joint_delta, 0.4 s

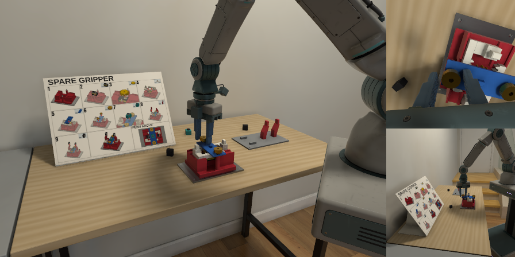R joints -15 39 -26 112 28 35 76, 530 -43 89, 0 -1 -100, -97 26 0, 37. Torso joints 552. Base. Camera 172 670 415, 46 -82 -34, -87 -49 1

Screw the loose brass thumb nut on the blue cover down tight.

R612477641500353473068500 B500500500
